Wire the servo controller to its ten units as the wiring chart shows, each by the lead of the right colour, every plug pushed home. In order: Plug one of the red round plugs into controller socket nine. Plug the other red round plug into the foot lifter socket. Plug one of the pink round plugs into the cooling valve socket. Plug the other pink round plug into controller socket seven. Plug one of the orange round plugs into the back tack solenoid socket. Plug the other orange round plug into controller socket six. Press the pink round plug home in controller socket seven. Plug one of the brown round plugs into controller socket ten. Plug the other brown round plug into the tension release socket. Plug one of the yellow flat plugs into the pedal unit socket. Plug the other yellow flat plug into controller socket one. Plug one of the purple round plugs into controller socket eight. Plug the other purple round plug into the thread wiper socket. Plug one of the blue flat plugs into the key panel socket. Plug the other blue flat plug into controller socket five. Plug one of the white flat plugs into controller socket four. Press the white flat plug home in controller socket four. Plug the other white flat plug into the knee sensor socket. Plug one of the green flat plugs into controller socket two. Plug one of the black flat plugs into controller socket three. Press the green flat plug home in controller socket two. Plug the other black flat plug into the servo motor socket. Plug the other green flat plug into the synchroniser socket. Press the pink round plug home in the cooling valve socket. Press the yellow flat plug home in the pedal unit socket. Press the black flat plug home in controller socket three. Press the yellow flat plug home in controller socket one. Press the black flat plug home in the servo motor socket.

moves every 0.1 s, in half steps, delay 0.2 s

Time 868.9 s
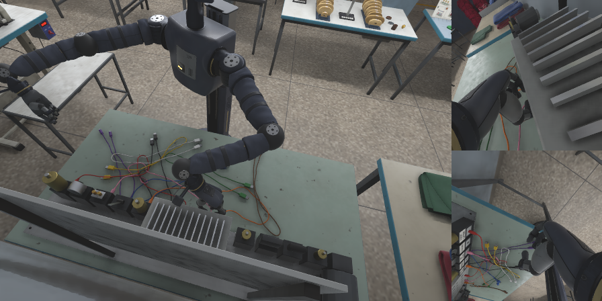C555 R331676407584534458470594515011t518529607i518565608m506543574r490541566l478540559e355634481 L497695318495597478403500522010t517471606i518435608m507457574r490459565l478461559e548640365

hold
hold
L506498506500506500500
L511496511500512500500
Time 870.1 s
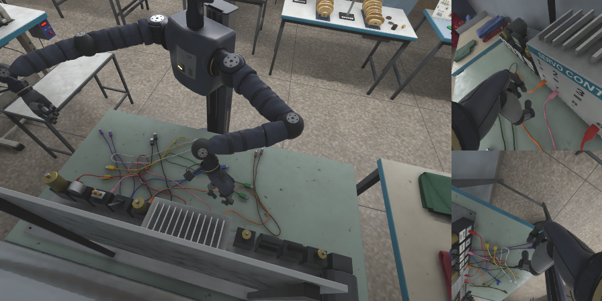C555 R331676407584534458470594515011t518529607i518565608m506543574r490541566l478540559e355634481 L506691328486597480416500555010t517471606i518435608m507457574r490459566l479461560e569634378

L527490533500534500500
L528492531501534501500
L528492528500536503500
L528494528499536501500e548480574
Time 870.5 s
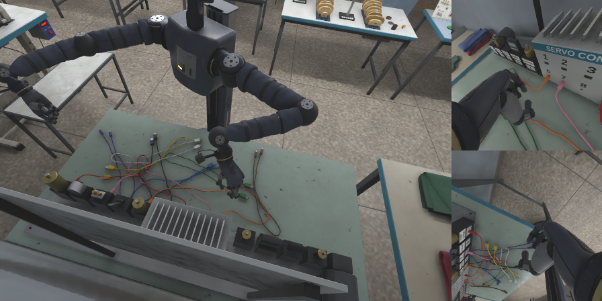C555 R331676407584534458470594515011t518529607i518565608m506543574r490541566l478540559e355634481 L512688336481597484433500575010t517471606i518435608m507457574r490459566l479461560e581629390

L527496527500536500500e542484574
L524498524500536500500e538482572
L522498523500536500500
L522500523501536501500
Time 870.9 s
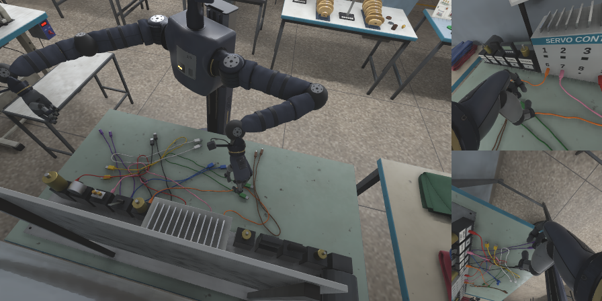C555 R331676407584534458470594515011t518529607i518565608m506543574r490541566l478540559e355634481 L517687342477597489456500590010t517471606i518435608m507457574r490459566l479461560e590624406

L524502524501536501500
L524502524500536500500
L522502526500536500500
L521502524500536500500
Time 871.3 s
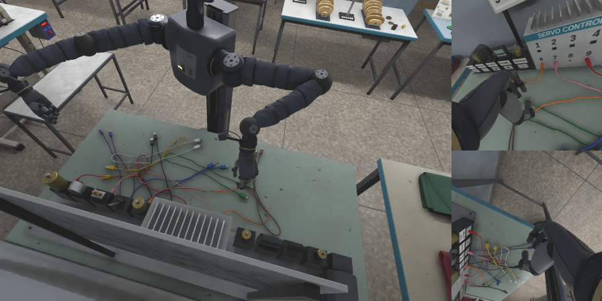C555 R331676407584534458470594515011t518529607i518565608m506543574r490541566l478540559e355634481 L522687347475597496481499598010t517471606i518435608m507457574r490459566l479461560e594619420

L522502523501534501500
L522502523501536501500
L524500524500536500500
L524500524500536500500e484446521
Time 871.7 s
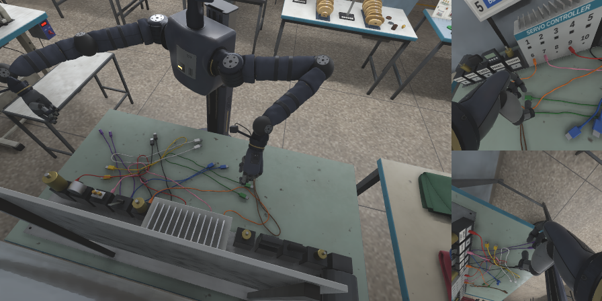C555 R331676407584534458470594515011t518529607i518565608m506543574r490541566l478540559e355634481 L527688353475597503508499600010t517471606i518435608m507457574r490459566l479461560e594610429

L524500521500536500500e491470520
L524502519499534501500e504504527
L524502521499534501500e517538534
L521504524500536500500
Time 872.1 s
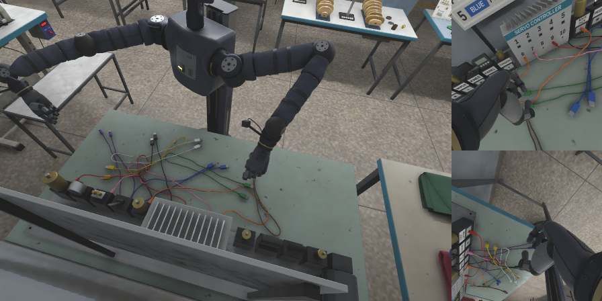C555 R331676407584534458470594515011t518529607i518565608m506543574r490541566l478540559e355634481 L532688358477597509533499594010t517471606i518435608m507457574r490459566l479461560e593604434

L520502526500538500500
L520504526500538500500
L518504527501538499500
L518504527501538499500
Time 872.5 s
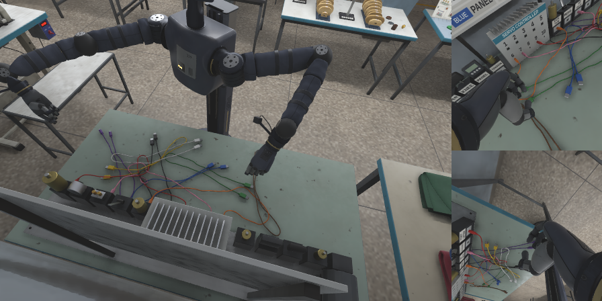C555 R331676407584534458469594515011t518529607i518565608m506543574r490541566l478540559e355634481 L536688363479597514556500583010t517471606i518435608m507457574r490459566l479461560e597616441

L517504526501536499500
L517506526501536499500
L515510527501536499500
L514512526501536496500
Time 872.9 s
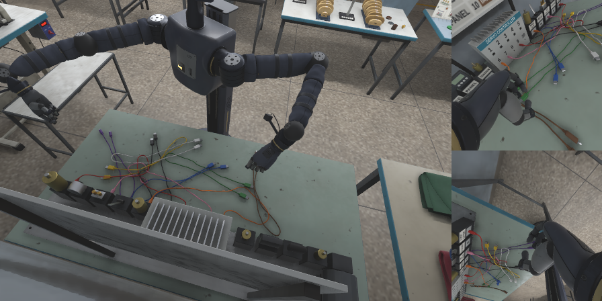C555 R331676407584534458470594515011t518529607i518565608m506543574r490541566l478540559e355634481 L540689369485597520576499564010t517471606i518435608m507457574r490459566l479461560e597622443

L511512528501536496500
L510514530501534496500
L508516531503534494500
L505516531501536493500
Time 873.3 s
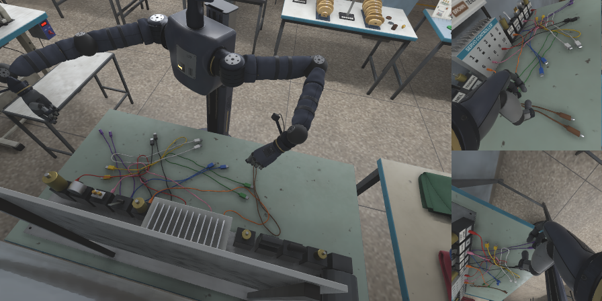C555 R331676407584534458470594515011t518529607i518565608m506543574r490541566l478540559e355634481 L544692375493597524591497542010t517471606i518435608m507457574r490459566l479461560e598624441

L505516531501536493500
L507518530503534494500
L507520530503534494500
L507520530501536496500
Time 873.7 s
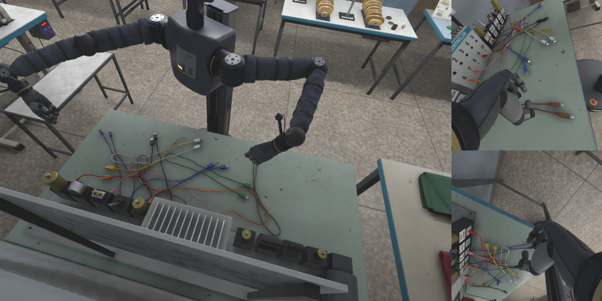C555 R331676407584534458470594515011t518529607i518565608m506543574r490541566l478540559e355634481 L545695382504597525598492517010t517471606i518435608m507457574r490459566l479461560e597624439

L508526531501536496500
L508532531501534496500
L507540527501528496500e499510484
L506546520500522497500
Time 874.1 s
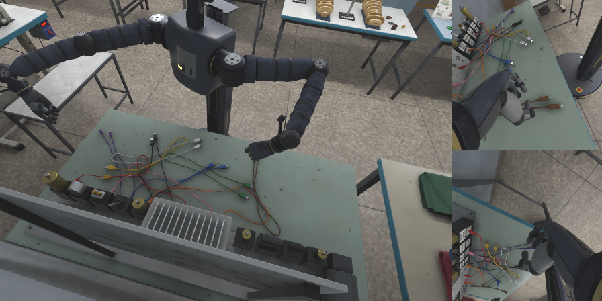C555 R331676407584534458470594515011t518529607i518565608m506543574r490541566l478540559e355634481 L547701388513596524599489491010t517471606i518435608m507457574r490459566l479461560e597623435

L503542511500514500500
L501534507500508500500
L500520503
hold
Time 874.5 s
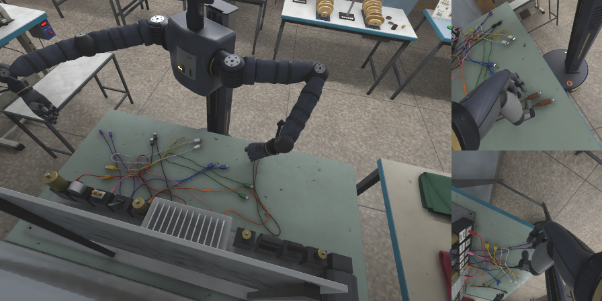C555 R331676407584534458469594515011t518529607i518565608m506543574r490541566l478540559e355635481 L549710392518596522596488477010t517471606i518435608m507457574r490459566l479461560e597626432

hold
hold
L501502501
L501504501500502500500
L503504503
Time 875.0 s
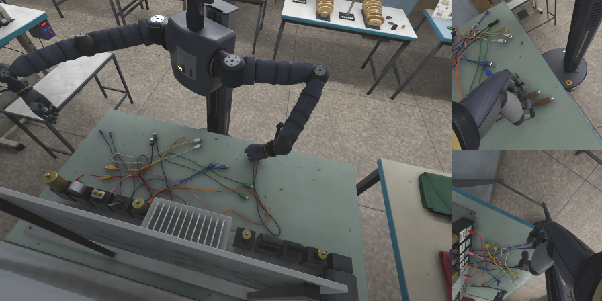C555 R331676407584534458470594515011t518529607i518565608m506543574r490541566l478540559e355635481 L549712392518596522596487476010t517471606i518435608m507457574r490459566l479461560e597626432

L500504503501502501500
L500504503501502501500
L500504503500502500500
L503504503
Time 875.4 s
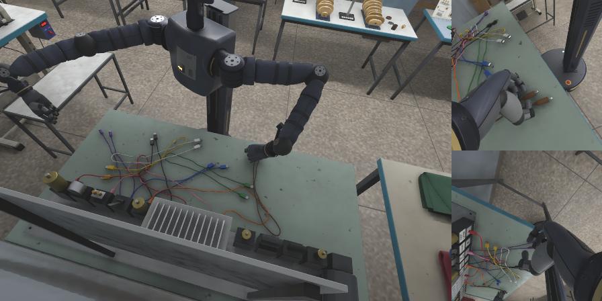C555 R331676407584534458470594515011t518529607i518565608m506543574r490541566l478540559e355635481 L549712392518596522596488474010t517471606i518435608m507457574r490459566l479461560e597626431

L500504503500502500500
L500506503
L500506500
L500506500
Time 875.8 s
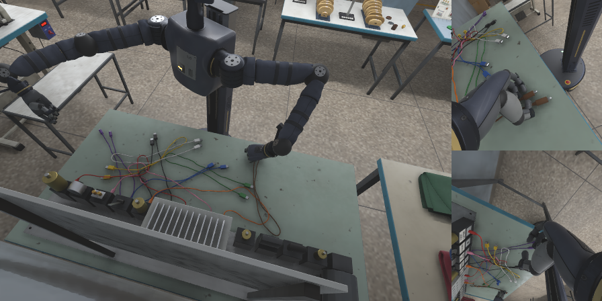C555 R331676407584534458470594515011t518529607i518565608m506543574r490541566l478540559e355635481 L549714393518596522596488473010t517471606i518435608m507457574r490459566l479461560e597626431

hold
L500504500
L500506500
L500506500
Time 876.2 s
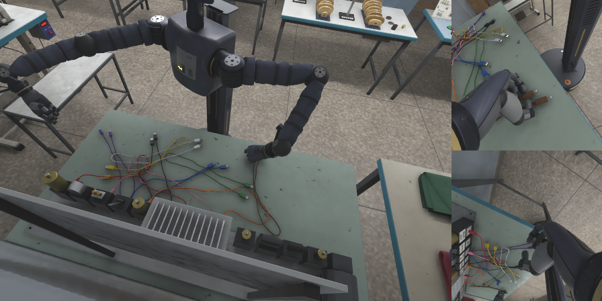C555 R331676407584534458470594515011t518529607i518565608m506543574r490541566l478540559e355635481 L549715393518596522596488473010t517471606i518435608m507457574r490459566l479461560e597626430

L500500500t500501500
Li499499501
L501500501
hold
